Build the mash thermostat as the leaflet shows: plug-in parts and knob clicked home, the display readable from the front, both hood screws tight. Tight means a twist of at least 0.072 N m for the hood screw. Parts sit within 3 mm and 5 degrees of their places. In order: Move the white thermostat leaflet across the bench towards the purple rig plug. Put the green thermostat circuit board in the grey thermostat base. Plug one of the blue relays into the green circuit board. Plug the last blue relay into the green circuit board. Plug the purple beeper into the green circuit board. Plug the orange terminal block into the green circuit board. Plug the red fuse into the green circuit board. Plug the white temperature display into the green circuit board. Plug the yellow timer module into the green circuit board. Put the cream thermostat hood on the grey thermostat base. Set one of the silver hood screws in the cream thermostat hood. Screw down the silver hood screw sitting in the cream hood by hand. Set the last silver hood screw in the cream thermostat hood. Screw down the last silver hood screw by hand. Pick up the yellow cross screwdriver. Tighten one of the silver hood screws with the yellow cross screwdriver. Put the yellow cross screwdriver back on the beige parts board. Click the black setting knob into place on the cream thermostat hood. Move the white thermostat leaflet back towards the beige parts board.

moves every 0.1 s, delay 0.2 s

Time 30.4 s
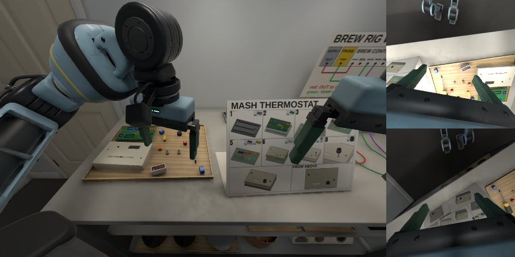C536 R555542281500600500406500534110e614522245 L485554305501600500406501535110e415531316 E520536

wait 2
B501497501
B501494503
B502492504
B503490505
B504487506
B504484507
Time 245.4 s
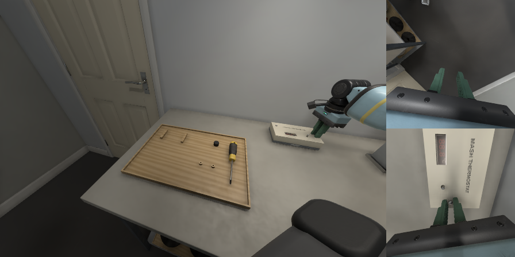C536 R640595367499600500494500600014e631548290 L337581258500600500409500458030e365537188 E475536

R500500500501444500500
R500500500500444500500
R500500500500444499500
R500500500501444499500e502497499
R500500500501444499500
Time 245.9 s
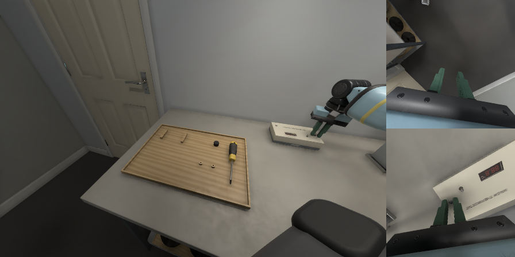C536 R640595367499600500407499537014e630548290 L337581258500600500409500458030e365537188 E475536

R500500500501445499500
R500501500500444499500
R500500500500444499500
R500500500500444500500
R500500500501444500500
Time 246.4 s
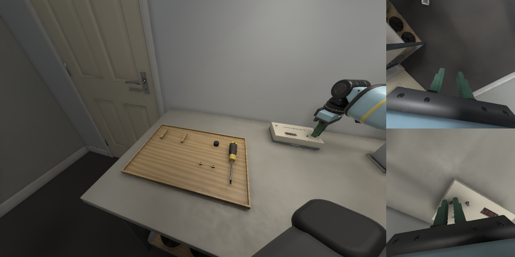C536 R640595367500600500415500447014e631547290 L337581258500600500409500458030e366537188 E475536

R500500500501445499500
R500500500501445499500
R500500500500444499500
R500500500500444500500
R500500500501444500500
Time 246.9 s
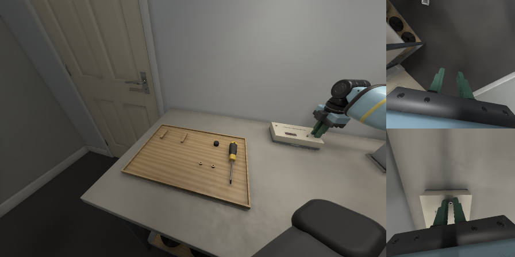C536 R640595367500600500512500401014e631548290 L337581258500600500409500458030e366537188 E475536

R500500500501448500500
R501500500501468499500e502497499
R500500500500492500486
R500500500500521500500
R500501500499543500500
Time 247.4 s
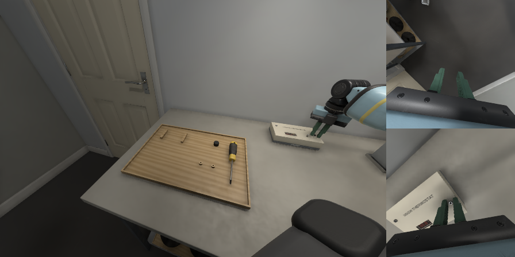C536 R640595367500600500580500439012e631547290 L337581258500600500409500458030e366537188 E475536

R500500500499553501500
R500500500499556501500
R500500500499557500500
R500500500499556500500
R500500500499556501500
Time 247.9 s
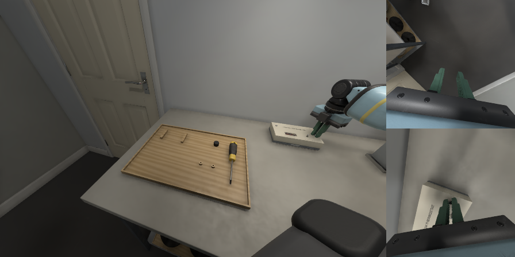C536 R640595367499600500519500402008e631548290 L337581258500600500409500458030e366537188 E475536

R500500500500555501500
R500500500499555500500
R500500500499556501500e501498500
R500500500499556501500
R500500500500555501500
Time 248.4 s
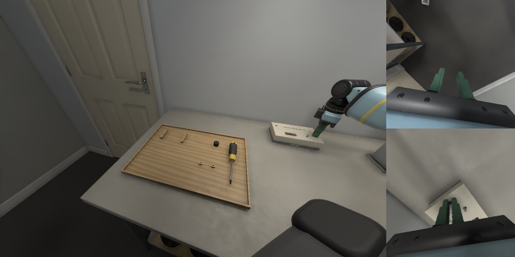C536 R640595367500600500426500433008e631548290 L337581258500600500409500458030e365537188 E475536

R500500500499556501500
R500500500499556501500
R500500500499556501500
R500500500500556500500
R500500500500556500500
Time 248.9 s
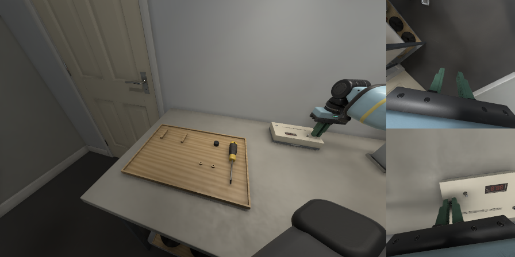C536 R640595367500600500408500539008e631548290 L337581258500600500409500458030e366537188 E475536

R500500500499555501500
R500500500499556501500
R500500500499556501500
R500500500500556500500e502497499
R500500500500555500500
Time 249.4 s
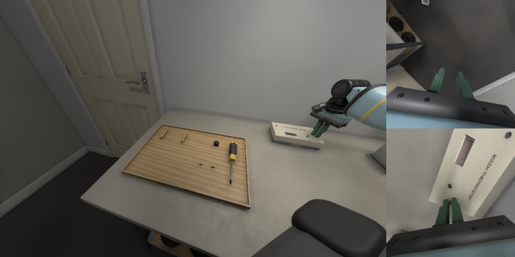C536 R640595367500600500476500597008e631548290 L337581258500600500409500458030e366537188 E475536

R500500500499556501500
R500500500499556501500
R500500500499556501500
R500500500500552500500
R500500500500533500500
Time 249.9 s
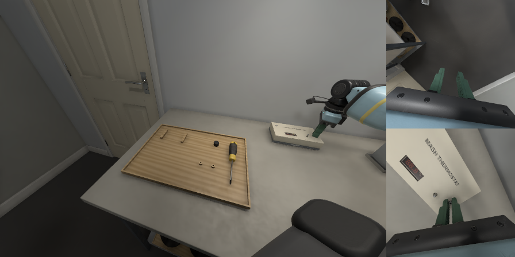C536 R640595367500600500571500570008e631548290 L337581258500600500409500457030e365537188 E475536

R500500500500512500500
hold
hold
R500500500500477500514
R500500500500454500506
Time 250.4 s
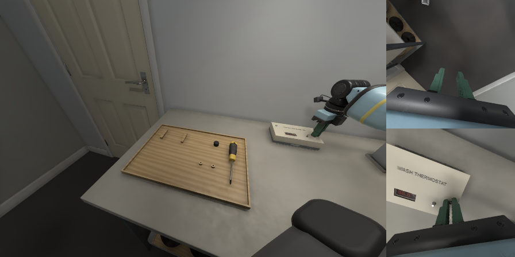C536 R640595367500600500596500527008e631548290 L337581258500600500409500458030e366537188 E475536

R500500500500445499500
R500500500501445499500
R500500500501444500500
R501500500501444500500e501498500
R500500500500444499500
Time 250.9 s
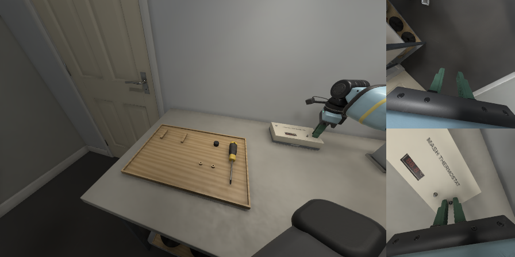C536 R640595367500600500544500590014e631548290 L337581258500600500409500458030e366537188 E475536

R500500500500445499500
R500501500500444499500
R500500500501444500500
R500500500501444500500
R500500500501444499500
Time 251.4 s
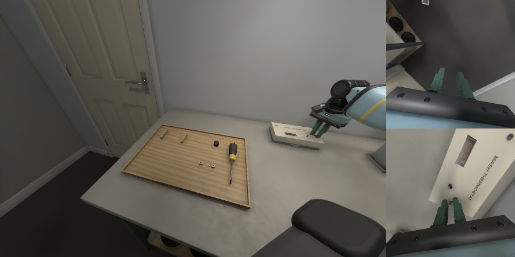C536 R640595367500600500445500584014e631548290 L337581258500600500409500458030e366537188 E475536

R500500500501444499500
R500500500500444499500
R500500500500444499500e501498501
R500500500500445500500
R500500500501444500500
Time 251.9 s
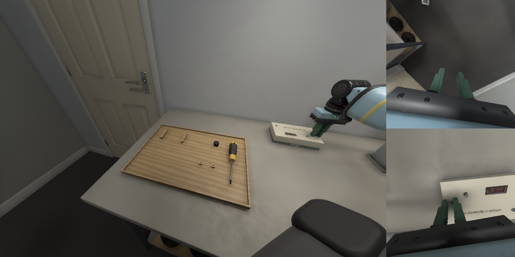C536 R640595367500600500400500496013e631548290 L337581258500600500409500458030e365537188 E475536

R500501500501444499500
R501500500501444499500
R500500500500444499500
R500500500500444499500
R500500500501445500500
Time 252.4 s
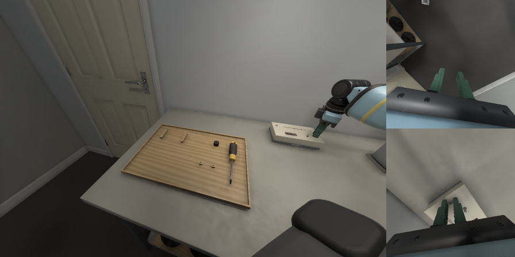C536 R641595367500600500453500412014e631547290 L337581258500600500409500458030e366537188 E475536

R500500500501445500500
R500500500501444499500
R500500500501444499500
R500500500501448499500
R500500500500467500500e501497499
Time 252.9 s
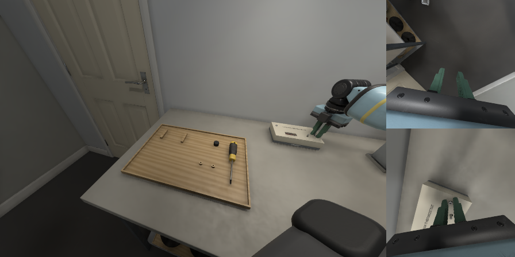C536 R640595367500600500551500414014e631548290 L337581258500600500409500457030e366537188 E475536

R500500500500491500486
R500500501500521500500
R500501500499544500500
R500500500499555501500
R500500500499556501500
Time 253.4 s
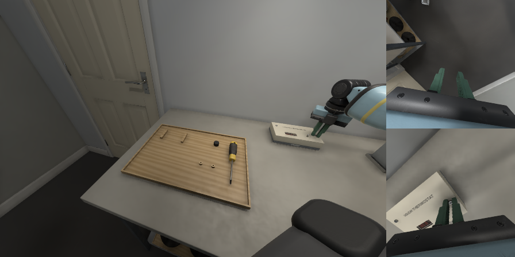C536 R640595367500600500572500430008e631547290 L337581258500600500409500458030e366537188 E475536

R500500500499555500500
R500500500499555500500
R500500500500555501500
R500500500500556501500
R500500500499556501500
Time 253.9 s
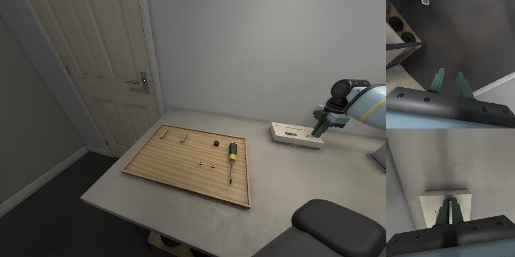C536 R640595367500600500469500405007e631547290 L337581258500600500409500458030e366537188 E475536

R500500500499556501500
R500500500499556501500
R500500500499556501500
R500500500499556501500
R500500500499556501500e501497501
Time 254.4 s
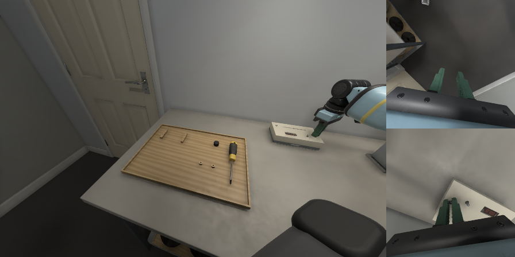C536 R640595367500600500402500479007e631548290 L337581258500600500409500458030e366537188 E475536

R500500500499556501500
R500500500500555501500
R500500500500556501500
R500500500499556501500
R500500500499556501500
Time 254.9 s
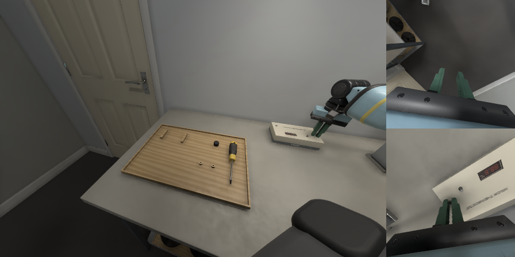C536 R640595367500600500431500572007e631547290 L337581258500600500409500458030e366537188 E475536

R500500500499556500500
R500500500500556500500
R500500500500557501500
R500500500500556501500
R500500500500556501500
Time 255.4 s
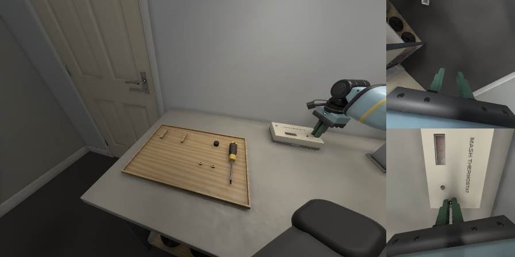C536 R640595367500600500517500599007e631548290 L337581258500600500409500458030e366537188 E475536

R500500500500556501500
R500500500500552501500
R500500500500533501500
R500500500500513501500
hold
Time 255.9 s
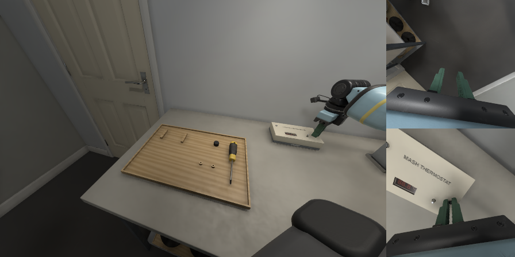C536 R640595367500600500592500538007e631548290 L337581258500600500409500458030e366537188 E475536

hold
R500500500500477500514
R500500500500454499506
R500500500501444499500
R500500500501444500500
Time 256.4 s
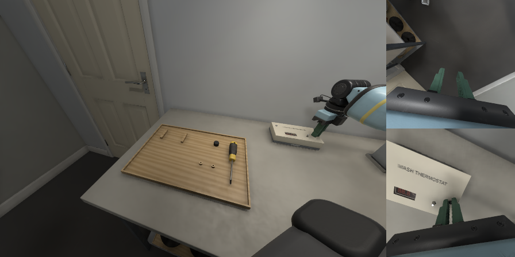C536 R640595367500600500592500539010e631548290 L337581258500600500409500458030e366537188 E475536

R500500500500444500500
R500500500500445499500
R500500501501445499500
R501500500501444500500
R500500500500444500500
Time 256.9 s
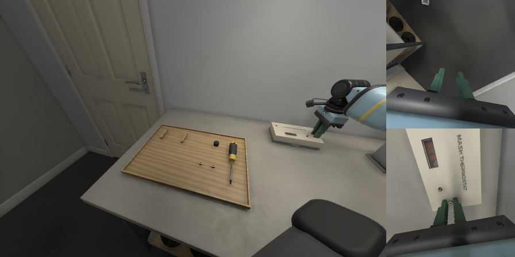C536 R640595367500600500504500600013e631548290 L337581258500600500409500458030e366537188 E475536

R500500500500444499500
R500501500501444499500
R500500500501444499500
R500500500500444499500
R500501500500444500500
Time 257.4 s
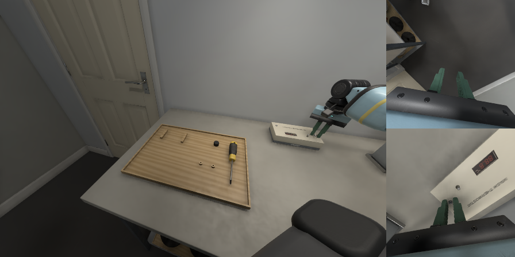C536 R640595367500600500416500555013e631548290 L337581258500600500409500458030e366537188 E475536

R500501500501445500500e502497499
R500500500501445499500
R500500501501444499500
R500501501500444499500
R500500500500444499500
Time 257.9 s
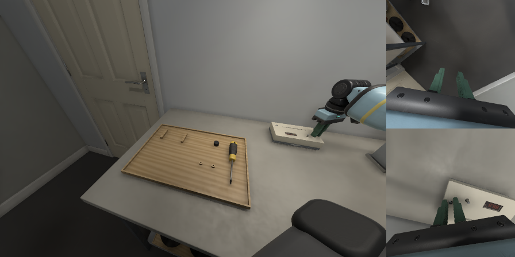C536 R640595367500600500410500456013e631548290 L337581258500600500409500458030e366537188 E475536

R500500500501444499500
R500500500501444500500
R501500500500444500500
R500500500500444499500
R500500500501445499500
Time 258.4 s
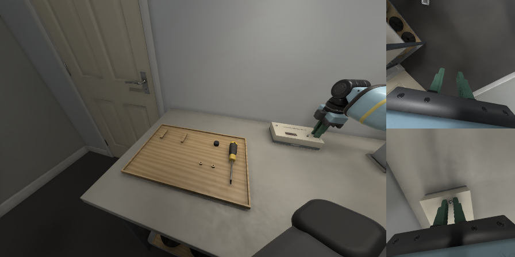C536 R640595367499600500492500400013e630548290 L337581258500600500409500458030e366537188 E475536

R500500500501445500500
R500500500501448500500e502496499
R500501500501467500500
R501500500500491500486
R500501500499521500500
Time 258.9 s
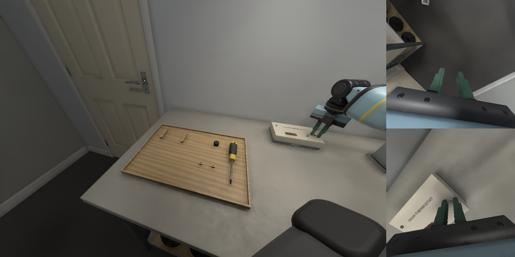C536 R640595367500600500577501437013e631547290 L337581258500600500409500458030e366537188 E475536

R500500500499544500500
R500501500500554500500
R500500500500556500500
R500500500499555501500
R500500500499555501500
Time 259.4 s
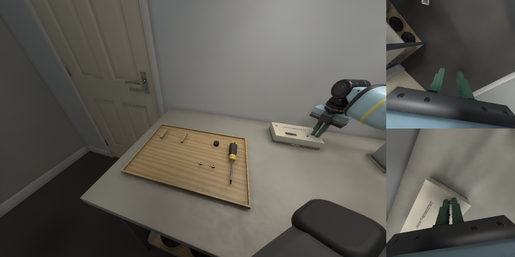C536 R640595367500600500529500404008e631548290 L337581258500600500409500458030e366537188 E475536

R500500500499556501500
R500500500499556501500
R500500500499556501500
R500500500499556500500
R500500500499556500500
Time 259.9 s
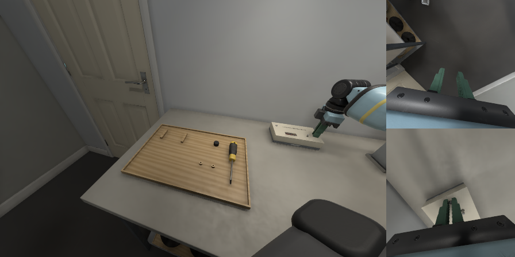C536 R640595367499600500433500426008e631548290 L337581258500600500409500458030e366537188 E475536

R500500500500555501500
R500500500500556501500
R500500500499556501500e501496500
R500500500499556501500
R500500500500556501500
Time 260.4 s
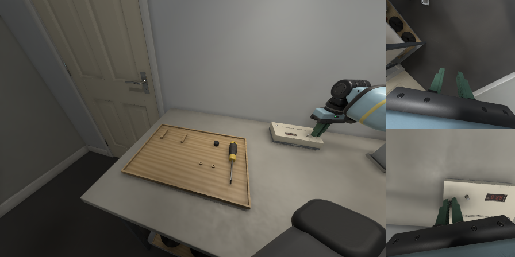C536 R640595367500600500400500509008e631548290 L337581258500600500409500458030e366537188 E475536

R500500500500556501500
R500500500500556501500
R500500500500557501500
R500500500500557501500
R500500500500556501500
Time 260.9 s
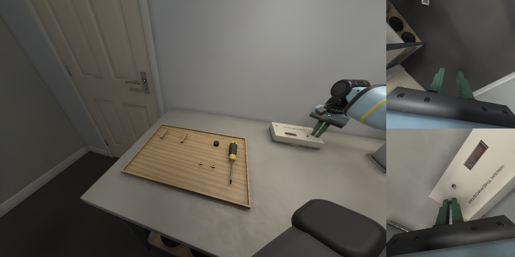C536 R640595367500600500456500590007e631548290 L337581258500600500409500458030e366537188 E475536

R500500500500557501500
R500500500500557501500
R500500500500557501500
R499500501500557501500
R500500501500553501500
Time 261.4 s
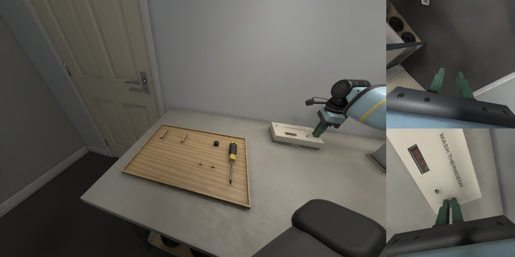C536 R640595367500600500555500584008e631548290 L337581258500600500409500458030e365537188 E475536

R500500500500533500500
R500500500500513500500
hold
hold
R500500500500500500514
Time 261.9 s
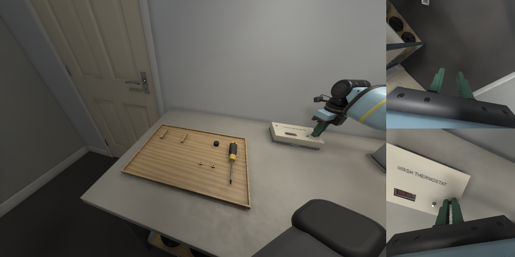C536 R640595367500600501596500527008e631548290 L337581258500600500409500458030e366537188 E475536

R500500500500500500512
hold
hold
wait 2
R500488500
R498476499500498500500
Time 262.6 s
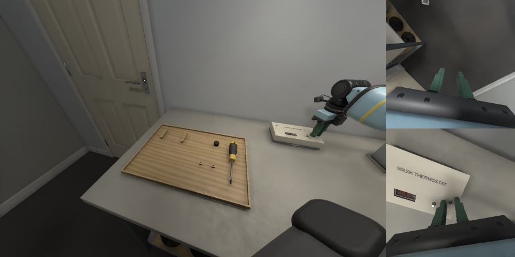C536 R640595367500600500596500527020e631548290 L337581258500600500409500458030e366537188 E475536

R488473498500492501500
R475479497501485502500
R459487497502476503500
R449496496502470504500
R442500495503467505500
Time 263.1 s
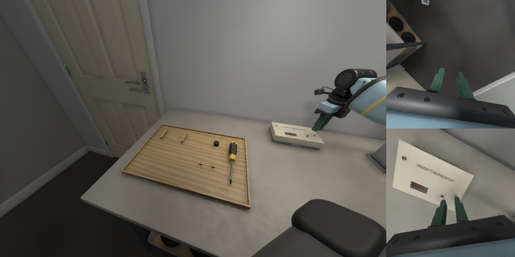C536 R633584366498600502591501542020e631547289 L337581258500600500409500457030e366537188 E475536

R442500495503466505500
R442500494503466505500
R441500495503466505500e495503508
R442500495503466505500e491503513
R443499495503466505500
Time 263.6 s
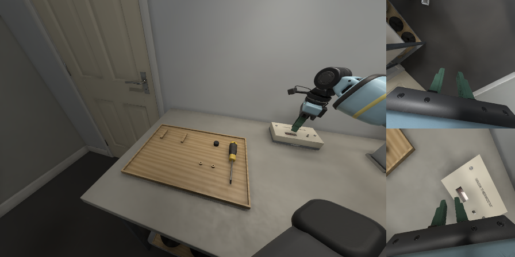C536 R606584364489599503555504583020e631547289 L337581258500600500409500457030e366537188 E475536

R442500494502466505500
R442500494502466505500
R443500494501466505500
R444500493499467505500
R444500492497467504500
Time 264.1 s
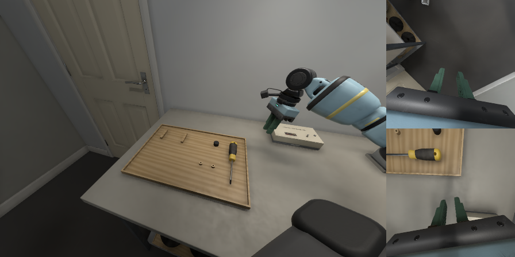C536 R572584360479598496488501599020e621553301 L337581258500600500409500457030e366537188 E475536

R444500492496466504500e462504529
R444500492496466504500e461493528
R445499492496467503500e459487526
R446499492496467503500e456484524
R446499493496467504500e452482522
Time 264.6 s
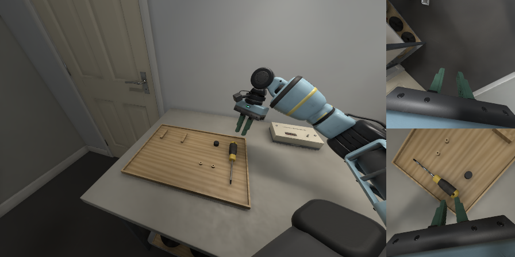C536 R542583355481595477432504573020e601553315 L337581258500600500409500458030e366537188 E475536

R446499493496466504500e448480519
R447499494496467504500e445477515
R449499494496468503500e442477510
R454499495497471503500e442482506
R465500496498478503500e455487502
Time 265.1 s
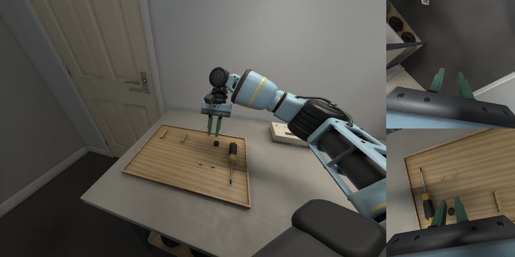C536 R513583351495592461402502519020e572542324 L337581258500600500409500457030e366537188 E475536

R478500498499486502500e470491500
R491500499e487495500
R497499500500498500500
R500500500500500500500
hold
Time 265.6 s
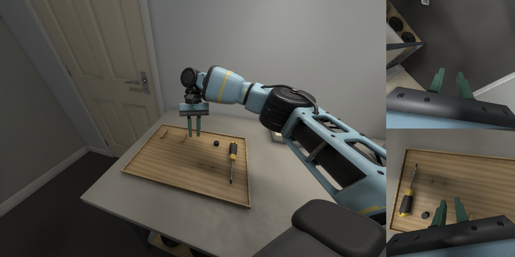C536 R500582350504590458401500490020e558537325 L337581258500600500409500458030e366537188 E475536

hold
B500500499
B501502491
B504506476
B507510459
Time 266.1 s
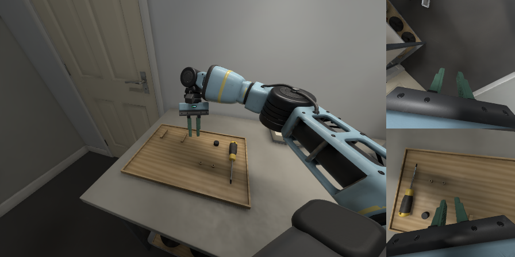C536 R500582350504590458401500490020e558537325 L337580258500600500409500457030e365537188 E475536

B509514445
B510516437
B511517432
B511516433
B510515438
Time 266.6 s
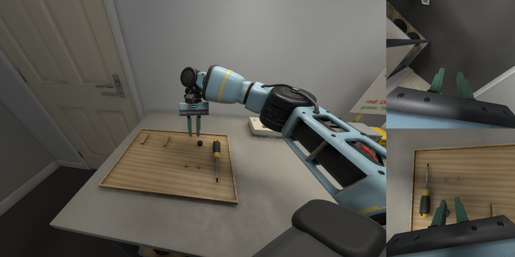C536 R500582350504591458401500490020e558537325 L337581258500600500409500458030e366537188 E475536

B509512448
B506509463
B503505480
hold
hold
